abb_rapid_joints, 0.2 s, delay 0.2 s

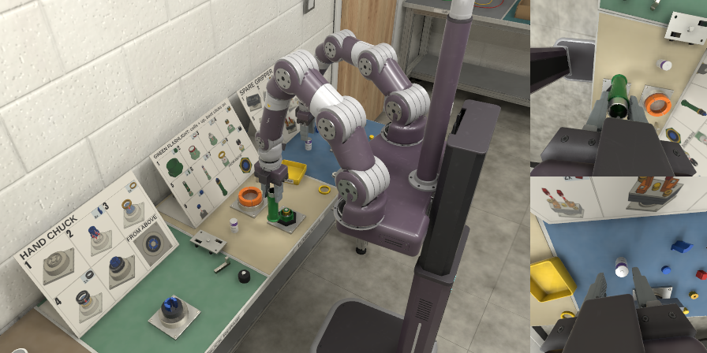R joints 26 57 23 69 0 31 -26, 475 -394 77, -1 0 -100, 0 -100 0, 48. L joints -18 29 21 113 0 17 103, 376 84 177, -1 0 -100, 100 -10 -1, 36. Torso joints 815. Base. Camera -197 1077 1221, 39 -66 -64, -88 -48 -5
T_ROB_R: MoveAbsJ [26.2,56.7,23.3,69.2,-0.4,31.3,-25.8], vmax, fine, tool0;
T_ROB_R: g_MoveTo 48.0;
T_ROB_L: MoveAbsJ [-18.3,29.0,21.1,113.1,-0.2,17.2,102.8], vmax, fine, tool0;
T_ROB_L: g_MoveTo 36.5;
Set_torso [815.3];
Set_base [0.0,0.0,0.0];

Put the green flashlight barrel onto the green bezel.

T_ROB_L: MoveAbsJ [-28.4,30.1,19.7,109.7,0.8,20.7,157.6], vmax, fine, tool0;
T_ROB_L: g_MoveTo 28.6;
Set_base [0.1,0.2,0.0];
